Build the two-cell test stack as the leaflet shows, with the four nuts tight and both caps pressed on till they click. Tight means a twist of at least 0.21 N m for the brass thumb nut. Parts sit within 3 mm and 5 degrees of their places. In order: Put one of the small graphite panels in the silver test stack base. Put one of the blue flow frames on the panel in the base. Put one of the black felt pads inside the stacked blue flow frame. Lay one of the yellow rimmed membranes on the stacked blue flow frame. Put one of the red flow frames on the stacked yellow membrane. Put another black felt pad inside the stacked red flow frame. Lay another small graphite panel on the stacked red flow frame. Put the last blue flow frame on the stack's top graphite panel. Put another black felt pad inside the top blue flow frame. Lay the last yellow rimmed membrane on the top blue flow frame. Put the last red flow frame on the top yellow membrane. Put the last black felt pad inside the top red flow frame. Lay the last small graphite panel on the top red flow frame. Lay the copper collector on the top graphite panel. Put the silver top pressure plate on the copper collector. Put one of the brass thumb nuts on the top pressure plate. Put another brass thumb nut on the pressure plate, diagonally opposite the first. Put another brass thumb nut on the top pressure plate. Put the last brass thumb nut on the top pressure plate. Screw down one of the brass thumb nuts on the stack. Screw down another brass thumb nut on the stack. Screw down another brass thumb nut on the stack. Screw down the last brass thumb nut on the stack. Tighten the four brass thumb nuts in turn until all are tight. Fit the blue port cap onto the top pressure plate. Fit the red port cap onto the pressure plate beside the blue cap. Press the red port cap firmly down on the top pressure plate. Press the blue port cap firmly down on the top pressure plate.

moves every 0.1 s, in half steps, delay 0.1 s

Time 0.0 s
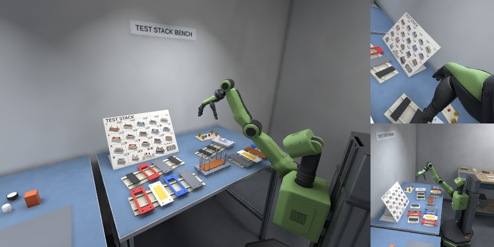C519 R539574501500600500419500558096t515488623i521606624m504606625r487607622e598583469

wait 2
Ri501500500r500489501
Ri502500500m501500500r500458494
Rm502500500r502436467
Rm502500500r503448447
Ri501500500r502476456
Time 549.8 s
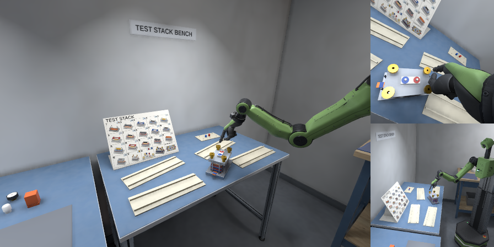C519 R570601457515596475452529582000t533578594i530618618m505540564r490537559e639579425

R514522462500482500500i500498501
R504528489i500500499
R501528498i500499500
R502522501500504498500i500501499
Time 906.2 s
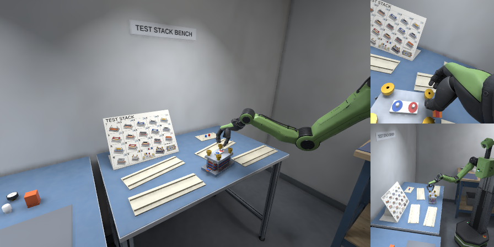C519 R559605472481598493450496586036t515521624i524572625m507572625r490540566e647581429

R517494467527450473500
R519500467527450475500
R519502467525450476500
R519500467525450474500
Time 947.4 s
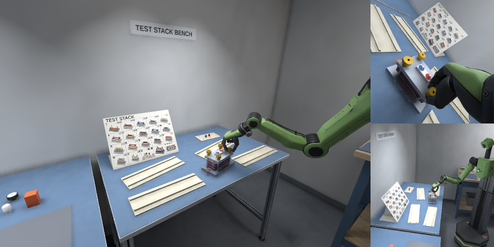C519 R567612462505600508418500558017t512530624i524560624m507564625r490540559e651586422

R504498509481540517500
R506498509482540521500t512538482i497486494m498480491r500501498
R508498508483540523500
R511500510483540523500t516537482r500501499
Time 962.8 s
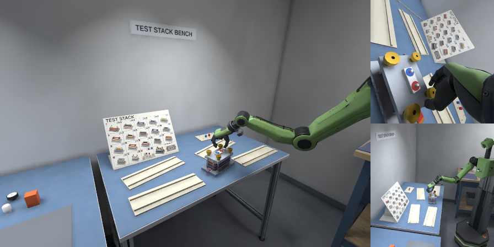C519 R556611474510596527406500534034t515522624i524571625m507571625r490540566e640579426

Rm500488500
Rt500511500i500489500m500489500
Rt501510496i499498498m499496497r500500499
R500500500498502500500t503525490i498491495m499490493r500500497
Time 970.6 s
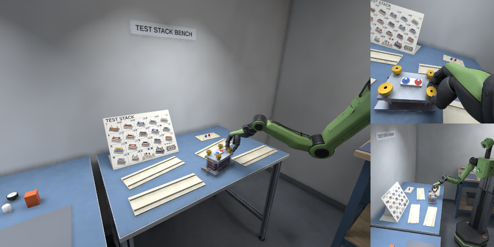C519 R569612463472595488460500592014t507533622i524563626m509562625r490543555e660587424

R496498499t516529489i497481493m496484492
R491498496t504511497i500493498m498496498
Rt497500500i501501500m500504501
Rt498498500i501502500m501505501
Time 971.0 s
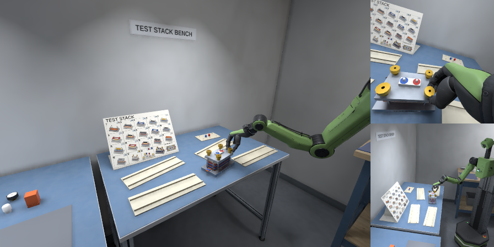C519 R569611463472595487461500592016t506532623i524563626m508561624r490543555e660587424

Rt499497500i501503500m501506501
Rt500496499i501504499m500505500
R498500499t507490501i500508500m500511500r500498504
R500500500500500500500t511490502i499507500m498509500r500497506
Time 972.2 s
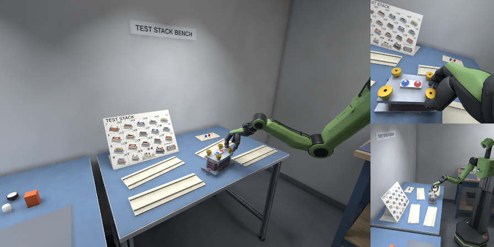C519 R568608463472595488460499592036t515522624i524572626m507573625r490540566e658587424

R477474516522464478500
R470484519527456473500
R470496519528452473500
R472500519528450473500
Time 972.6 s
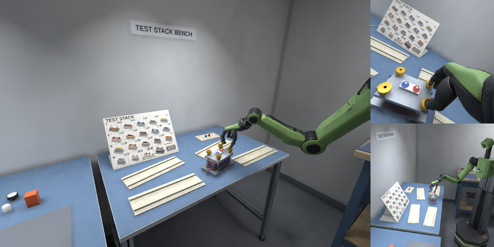C519 R563605467492600501433494574036t515522624i524572626m507572625r490540566e649583426

R472500519528450473500
R472500519528450473500
R474502519527452475500
R481516515520464481500
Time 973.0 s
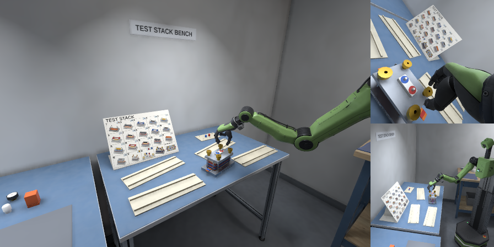C519 R557605472508597521410498544036t515522624i524572626m507572625r490540566e641579427

R488530509512476489500
R495532503
R500524500502496500500
R502514500
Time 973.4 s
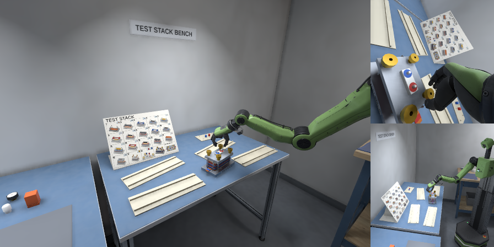C519 R556611474510595528406501533036t515522624i524572626m507572625r490540566e640579426

hold
hold
R500498500498502500500t500504500i499495500m500496500
Rt500512500i499487500m500488500
R500498498499502502500i500487500
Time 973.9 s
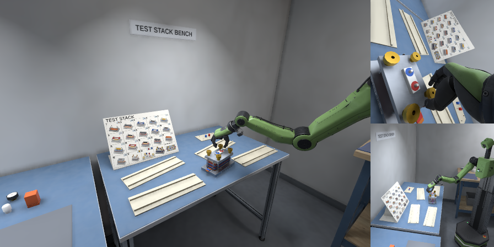C519 R556611474510596527406500534032t515524624i524570626m507571625r490540566e640579426

Ri500493499m500489500
R500500500t501507498i499495498m499497499
R500500500498502500500t503523492i498488496m499490495r500500498
R500500500494508501500t505537484i497481493m499484491r500500497
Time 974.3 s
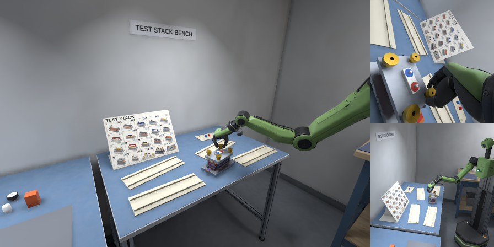C519 R556611474510596527406500535021t514527625i524563626m506563626r490540566e640579426

R500498502491514504500t506540480i497479491m499482490
R501498504485526508500t507541480i496478491m499481490r500500497
R501498506480534511500r500500497
R501496506478538513500m499480491
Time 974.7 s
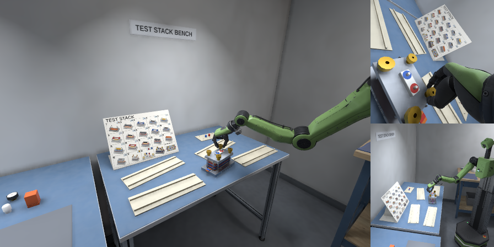C519 R556611474509598517412500548017t511530624i526560625m506563625r490540562e639578427

R504496507479540515500t511540480i494481492r500500497
R504496507479540517500
R506496507481540517500t515540481r500501497
R508498508482540519500t518540481m501480490
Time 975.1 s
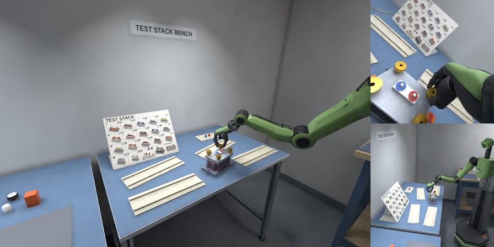C519 R556611474499600500430500571016t505530623i523559625m504563625r490540559e640578428

R510498508484540520500
R510498506485538524500t521540481m500479490r500501499
R512500505486536526500t523540480r500501499
R511502504489530521500
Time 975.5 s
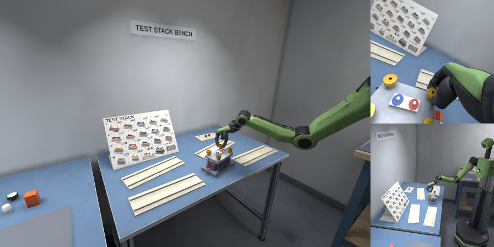C519 R556611474481598490452499588016t503531623i523559625m508564625r490542557e645580428

R509502504492522516500t525540480i497481491m498477489r500501499
hold
R507500504499506502500
Rt517540480i495481491m493475488
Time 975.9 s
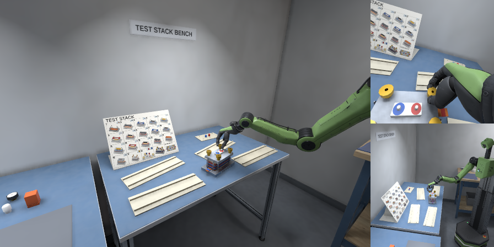C519 R556611474471595488463500593016t512530624i525558625m512565625r490543556e647581428

R505500503
R505500503500502500500t514531488i496485494m494479491
Rt505511497i499495498m497493498
Rt500499500i501501500m501501500
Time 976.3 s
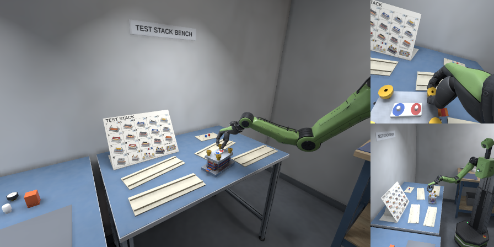C519 R556611474470595488464500593017t511530624i525559625m511565626r490543556e647581428

Rt500498500i500502500m501502500
Rt501497500i500503500m502503500
Rt501497500i500504500m501504500
Rt503492499i499512499m498508499r500498504
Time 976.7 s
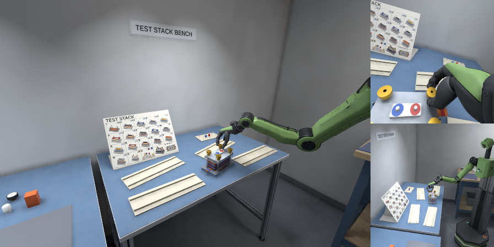C519 R557611475470595488464500593025t511526624i526563626m512569626r490543556e647581428

Rt503494500i499512499m496504500r500499505
Rt503497501i498508500m496502500r500499506
Ri499502500m496499500r500499506
Rt501501500i499498500r500499505
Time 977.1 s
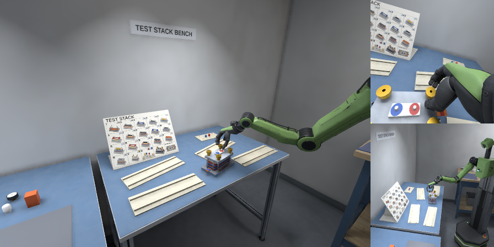C519 R557611475470595488464500593038t515521625i524574625m508573626r490541562e648581428

R500496500
R500492500
R498484500
R500476500501500498500
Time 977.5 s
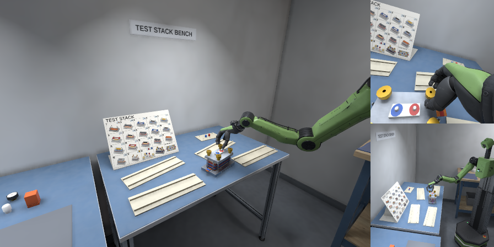C519 R557609475470595489464500593036t515521624i524572625m506573625r490541565e647581429

R500472500
R500472498
R500484498
R500494500
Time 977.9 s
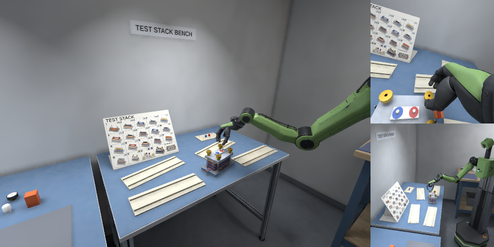C519 R557604475471595489464500593036t515521624i524572625m506573625r490541565e646580430

hold
hold
hold
B506500497
B518500491
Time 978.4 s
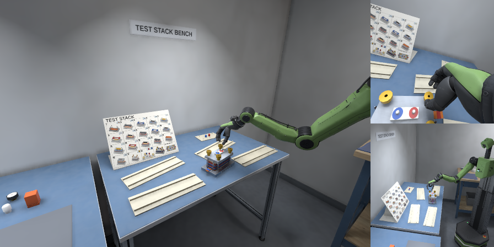C519 R557604475471595489465500594036t515521624i524572625m506573625r490541565e646580430

B531500486
R493506504500500498500 B541499483
R492506502 B550499478
R498502500 B558499474
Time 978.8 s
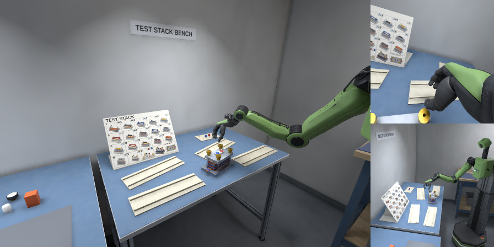C519 R550604489471595491471500596036t515521624i524572625m506573625r490541565e635580438

B562499471
B564498468
B563498467
R502500501 B560499469
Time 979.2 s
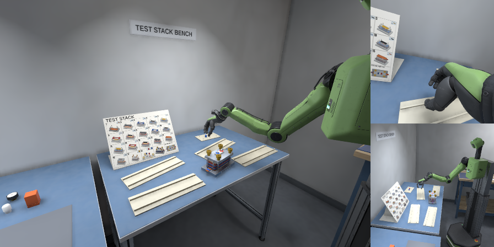C519 R539604512470595494480500598036t515521624i524572625m506573625r490541565e619580453

B553499473
B545499476
B535499481
R501496498 B523500489
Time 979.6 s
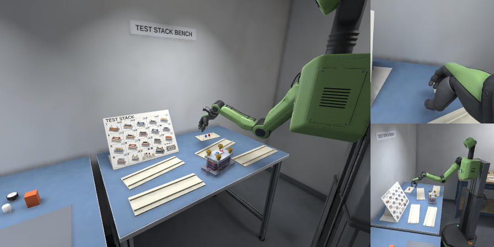C519 R532605530470595496487500599036t515521624i524572625m506573625r490541565e609580465

R501496496 B511500495
hold
hold
hold
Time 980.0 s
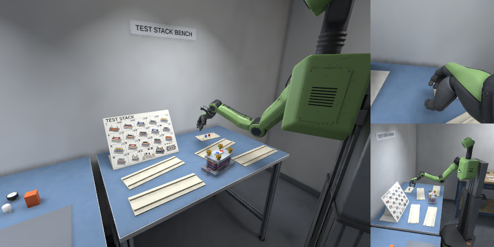C519 R531604531470595496487500599036t515521624i524572625m506573625r490541565e607580466

hold
hold
hold
hold
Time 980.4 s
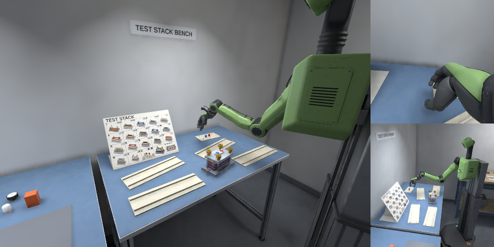C519 R531604532470595496488500599036t515521624i524572625m506573625r490541565e607580466

R506504515501498496500t500502500i500499500m500498500
R512512534502498489500t500504500i500496500m500495500
R522522558505496485500t500501500i500499500m500499500
R531526577506494480500t501509499i499496500m500496499
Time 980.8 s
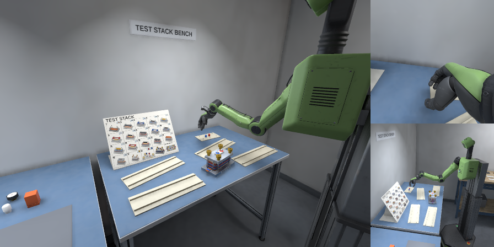C519 R534607539477597497486499599030t515524624i524569625m506569625r490541565e606577470

R539526585505492476500t500502500i500498500m500499500
R543526584505492476500t501510498i499495499m500494498r500500499
R548524581505492478500t499498500i500501500m500501500r500500501
R550520574506492480500i500501501m500501501
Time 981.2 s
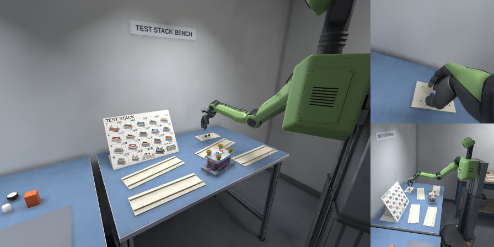C519 R543613557494600499480499598020t516531623i523566624m506566624r490541565e603568479

R542512556505492485500t499495501
R529508534502496491500
R516502517501498496500
hold
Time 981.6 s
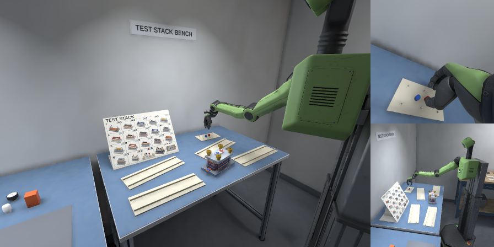C519 R550615566502600501476499597027t515526624i523568626m506568626r490541566e602562484

hold
hold
R501502498
R500510498e502512500
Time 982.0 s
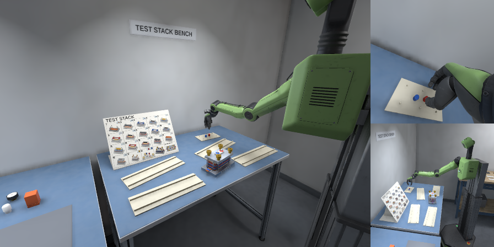C519 R550615565502600501476499597027t515526624i523568626m506568626r490541566e602562483

R500526500e500526500
R498538500e500538500
R498542500e500542500
R498534500e500538500
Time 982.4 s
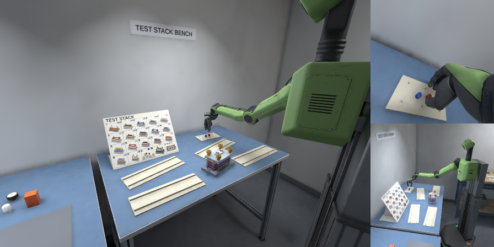C519 R550623565502600501476499597027t515526624i523568626m506568626r490541566e602569483

R500518500e500522500
hold
hold
hold
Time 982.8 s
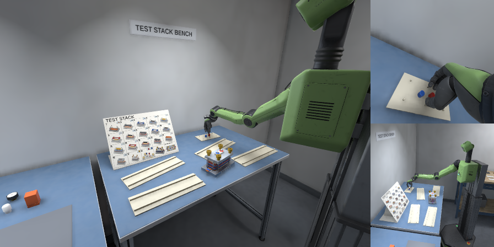C519 R550625566502600501476499597027t515526624i523568626m506568626r490541566e602572483

hold
R495504497
R488508495499498502500
R485514495499498502500
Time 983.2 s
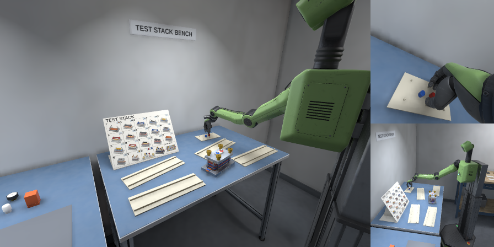C519 R549626565501600501476500597027t515526624i523568626m506568626r490541566e601572483

R483520496499498502500
R489526496499496502500
R498526499
R500520500500498500500
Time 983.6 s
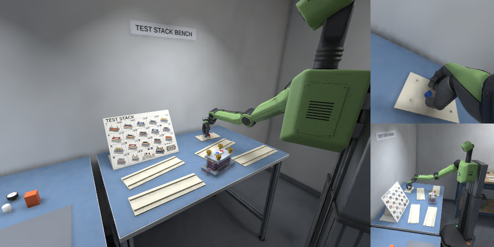C519 R547631564500600500474500596027t515526624i523568626m506568626r490541566e599571483

R500512500
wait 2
R500500500
hold
Rt500504501i500494500m500495500
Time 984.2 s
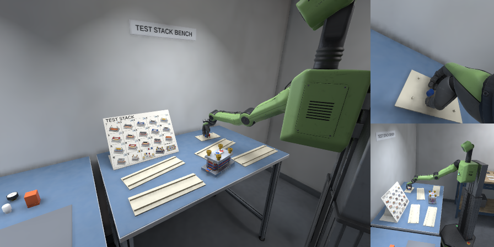C519 R547633564500600500473500596027t515526624i523568626m506568626r490541566e598570483

Rm500494500
Rt500505500i500493499m500494499
Rt500506500i500493500m500494500
Rt500506500i500494500m500494500
